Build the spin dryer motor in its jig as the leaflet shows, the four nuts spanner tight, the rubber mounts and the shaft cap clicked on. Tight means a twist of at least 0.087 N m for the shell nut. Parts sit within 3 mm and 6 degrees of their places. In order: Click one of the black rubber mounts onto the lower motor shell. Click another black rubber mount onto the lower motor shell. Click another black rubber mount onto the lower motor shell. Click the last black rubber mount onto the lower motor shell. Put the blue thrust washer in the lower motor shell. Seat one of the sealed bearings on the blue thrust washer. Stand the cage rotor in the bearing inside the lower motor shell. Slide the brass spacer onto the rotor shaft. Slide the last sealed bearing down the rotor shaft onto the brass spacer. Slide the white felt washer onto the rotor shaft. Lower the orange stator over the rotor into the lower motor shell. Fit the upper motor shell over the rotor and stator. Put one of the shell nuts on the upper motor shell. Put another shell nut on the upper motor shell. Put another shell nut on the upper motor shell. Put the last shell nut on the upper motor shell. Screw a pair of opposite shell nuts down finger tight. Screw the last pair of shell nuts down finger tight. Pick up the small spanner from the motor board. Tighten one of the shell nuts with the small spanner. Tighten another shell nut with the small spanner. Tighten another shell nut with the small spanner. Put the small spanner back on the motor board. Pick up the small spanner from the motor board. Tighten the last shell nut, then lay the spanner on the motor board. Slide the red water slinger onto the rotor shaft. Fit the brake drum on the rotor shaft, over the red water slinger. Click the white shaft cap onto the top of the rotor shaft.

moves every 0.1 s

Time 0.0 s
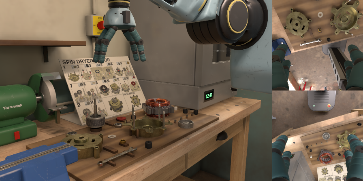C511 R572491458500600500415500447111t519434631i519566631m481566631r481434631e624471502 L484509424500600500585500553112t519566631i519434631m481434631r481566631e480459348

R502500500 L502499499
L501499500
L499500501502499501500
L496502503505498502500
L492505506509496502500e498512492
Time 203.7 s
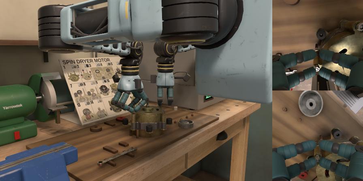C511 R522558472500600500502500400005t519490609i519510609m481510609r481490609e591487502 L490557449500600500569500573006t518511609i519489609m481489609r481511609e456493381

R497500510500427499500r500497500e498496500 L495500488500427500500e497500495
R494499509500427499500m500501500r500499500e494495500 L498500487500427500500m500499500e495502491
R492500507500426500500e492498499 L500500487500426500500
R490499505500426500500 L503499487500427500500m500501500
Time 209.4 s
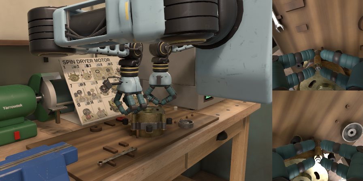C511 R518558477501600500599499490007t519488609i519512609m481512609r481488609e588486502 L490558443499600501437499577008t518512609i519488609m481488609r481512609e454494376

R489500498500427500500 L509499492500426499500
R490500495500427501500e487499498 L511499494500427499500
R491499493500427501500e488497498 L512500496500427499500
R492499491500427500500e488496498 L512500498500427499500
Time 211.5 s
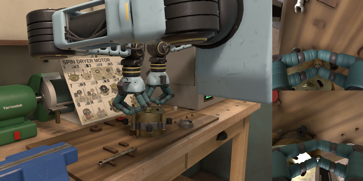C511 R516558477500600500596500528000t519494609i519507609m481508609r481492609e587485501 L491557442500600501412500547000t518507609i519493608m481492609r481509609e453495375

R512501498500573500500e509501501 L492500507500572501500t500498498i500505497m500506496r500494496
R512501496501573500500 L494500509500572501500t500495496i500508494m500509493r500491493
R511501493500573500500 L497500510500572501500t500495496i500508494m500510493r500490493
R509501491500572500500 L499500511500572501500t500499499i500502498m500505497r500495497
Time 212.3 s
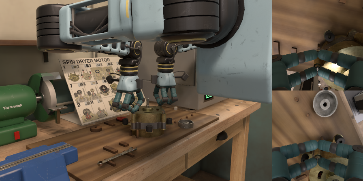C511 R522558473499600501514501401000t519494609i519507609m481508609r481492609e591487502 L490557449500600500560500580000t519508608i519493608m481492609r481508609e456492381

R499501490500557500500i500499499e493502500 L507500506501556500500t500497498i500504497m500507496r500495496
R499501493500541500500t500501499e494502500 L506500504501541500500t500494496i500508494m500510492r500491493
R499501496499524500500 L504500502501523500500i500508494m500511492
Lt500497498i500505497m500508494r500493495
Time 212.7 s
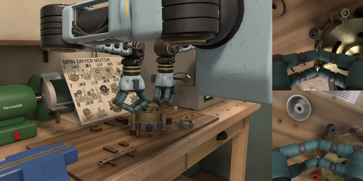C511 R522558470500600501459501409000t519494609i519507609m481508609r481491609e590487502 L492558450500600500593500536000t519506607i519495607m481492609r481508609e457492383

Lt500501501i500499501m500504498r500498498
L501500500500500500500t500502501i500498501m500503499r500499499
R500501499500500499500 Lm500503498r500498498
hold
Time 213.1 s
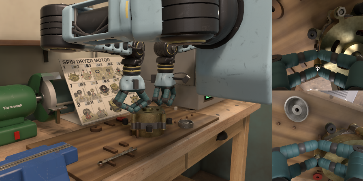C511 R522558470500600500457500410000t519494609i519507609m481508609r481491609e590487502 L492557450500600500594500533000t519508608i519493608m481492609r481508609e457492383

Lt500497498i500504497m500507495r500494496
Lt500495496i500508494m500511492r500491493
R501501500500497500500 L500500500500496500500m500510492
R501501502500485500500t500499500i500500499m500499499r500502499 L499500500500485500500t500499499i500503498m500507495r500494496
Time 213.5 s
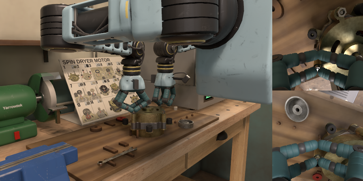C511 R522558470500600501458500409000t519494609i519507609m481508609r481491609e589487502 L492558450500600500594500535000t519506607i519495606m481492609r481508608e457492383

R502501505500470500500t500496500i500504500m500502500r500499500 L497500499500469500500t500504501i500496501m500501498r500500499
R502501508500451499500t500494500i500505500m500504500r500497500 L495500496500451500500t500507502i500492502m500497500r500503500
R501501510500438499500 L494500494500437500500t500506502i500493503m500497500r500504501
R499501510500430499500t500498501m500504501r500497501e501497501 L494500490500429500500i500495502m500497500r500504501
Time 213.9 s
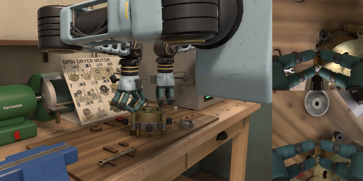C511 R522558473500600500515500401007t519488609i519511609m481511608r481489609e591487502 L490558449500600500559500581008t519512609i519488608m481489609r481511609e456493381

R497500510500427500500e498496500 L496500488500426500500i500498501
R495500508500426500500m500502501e495495500 L498500487500426500500e497501495
R492500507500427500500 L500500487500426500500t500499500e495505490
R490500505500427500500m500499500 L503500487500427500500e496505492
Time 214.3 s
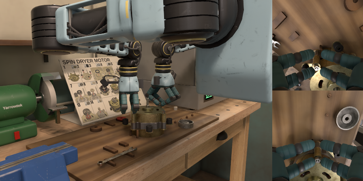C511 R520558476500600500586500448007t519488610i519512609m481513609r481488609e590486502 L489558445500600501475499597009t519513609i519487609m481488609r481512609e454493378

R489499503500427500500m500499500 L505500488500427500500i500501500m500501500
R489499500500426500500 L508500490500427500500
R489499498500426500500 L510499491500426499500
R490499495500427500500 L511499494500426499500
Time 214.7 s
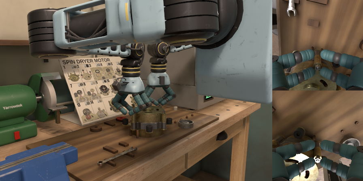C511 R516558477501600500594499533007t519488610i519512609m481512609r481488609e587486501 L492558442500600501410499543008t519512609i519488609m481488609r481512609e454495376

R490499493500427500500e487497498 L511500496500426499500
R492499491500427500500e487498498 L512500499500427499500
R494500491500432501500e490498498 L511500500500432500500
R497500493500453501500 L508499501500453500500
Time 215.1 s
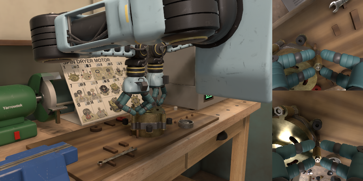C511 R513558474501600500539500592007t519488610i519512609m481512609r481488609e583485501 L495558442499600500408500461008t519512609i519488609m481488609r481512609e455497377

R499500496
R500499498500493500500
hold
L500500498
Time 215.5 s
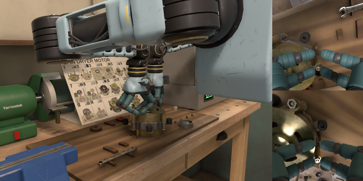C511 R513558474500600500527500596007t519488609i519512609m481512609r481488610e582485501 L496558442500600500413500450008t519512609i519488609m481488609r481512609e455498378

Rt500505500i500495501m500495500r500505500 Lt500495500i500505500m500505500r500495500
R501499499500503500500 L500500498500503500500
R501499500500507500500t500505500m500495500r500506500 L500500498500507500500t500495500i500505500r500495500
R501499501500514500500t500504500i500495500m500501500r500499499 L499500498500514500500t500495500i500505500m500505500r500501500
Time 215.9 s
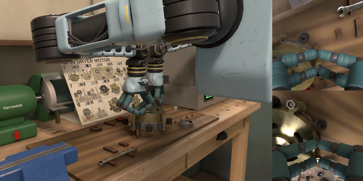C511 R513558474500600500532500595000t519493610i519508610m481509609r481491610e582485501 L496558442500600500411500454000t519507609i519493609m481492609r481509609e455498377

R502501503501522500500t500501498i500498498m500497498r500503497 L498500498500522500500t500499499i500502498m500502498r500497498
R504501504501536500500t500501497i500497496m500496496r500504496 L495501498500536500500t500498497i500504496m500505496r500494496
R506501506501549501500t500502498i500497497m500496498r500504498 L492501498500549500500t500500498i500501498m500501498r500496498
R508500506500561501500r500504499e509500501 L490500500500561500500
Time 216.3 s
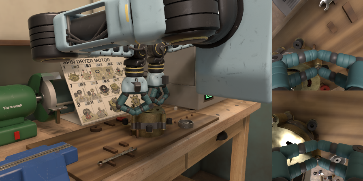C511 R514558475500600501570499572000t519494608i519507608m481509609r481492608e583486501 L494558441500600501400500497000t519507608i519494608m481492609r481509609e454497376

R510500505500568501500t500502500i500498499m500496499 L490500502500568501500e498494498
R511501503500571500500 L490500504500571501500m500502499e499493500
R512501501501572500500 L491500506500572501500e501491504
R512501498501572500500 L493500508500572501500r500498499
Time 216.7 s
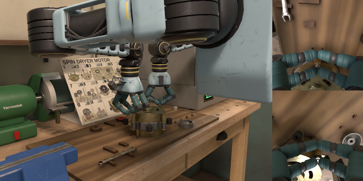C511 R518558477500600500600500496000t519494609i519507609m481509609r481492609e587485502 L490558443500600501431500573000t519507608i519493608m481492609r481509609e454495376

R512501496501572500500 L494500509500572501500
R511501493500572500500 L497500511500572501500
R510501491500572500500t500501499i500498499 L499500511500572501500
R508501490500572500500 L501500511500572501500
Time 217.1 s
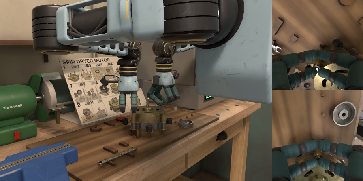C511 R521558475500600500562500422000t519494609i519507609m481508609r481492609e591486502 L489558447500600500511500599000t519507608i519493608m481491609r481508609e455493378

R505501488500572500500e498502499 L503500511500572501500
R503501488500572500500e496501500 L506500510500572500500
R501501488500569500500t500501499i500499498e494501500 L507500509500568500500
R499501490500557500500e493502500 L507500506501556500500
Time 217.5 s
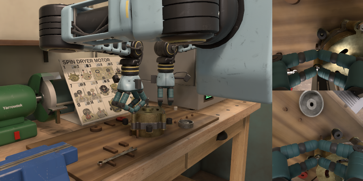C511 R522558471500600501483501401000t519494609i519507609m481508609r481492609e591487502 L491558450500600500581500559000t519507608i519493608m481491609r481508608e457492382

R499501492500541500500 L506500504501541500500
R499501495500523500500 L505500502501523500500
Ri500498499 L503500500500510500500
hold
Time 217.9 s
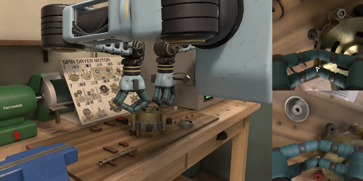C511 R522558470500600501456501410000t519494608i519507608m481508609r481492609e590487502 L492558451500600500594500534000t519507608i519493608m481491609r481508608e457492383

Lm500504498r500498499
Li500502499
R501501500499496500500m500497498 L501500499500496500500
R501501501499485499500t500498500i500500499m500499499r500501499 L499500498500485500500t500501500i500500499m500502498r500500499
R502501504500469499500t500495500i500503500m500502499r500498499 L497500497500469500500t500503500i500497500m500499499r500502500
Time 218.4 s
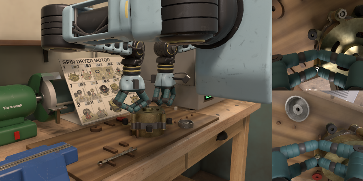C511 R522558470500600500461500408000t519494609i519507608m481508609r481492609e590487502 L492558451500600500593500538000t519507608i519493608m481491609r481508608e457492383

R501501507500451499500t500494501i500505501m500503500r500497500 L495500494500451500500t500505501i500495501m500497500r500504501
R501501509500437500500m500504500r500496500 L494500492500437500500r500504501
R499500510500430500500r500497501e502497501 L494500489501429500500m500498500
R497500510500427500500t500499500m500503501e498495500 L495500488500427500500e496501493
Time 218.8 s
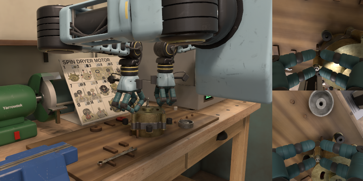C511 R522558473500600500525500403007t519488609i519512609m481511609r481488609e591487502 L490558449500600500549500587006t519512609i519489609m481488609r481511609e456493380

R494499509500427499500 L498500487500427500500e495501491
R492499507500427499500m500500501 L500500487500427500500e496505492
R490499505500427500500m500499500 L503500487500427500500e496504492
R489499503500426500500 L505500488500426500500e497506493
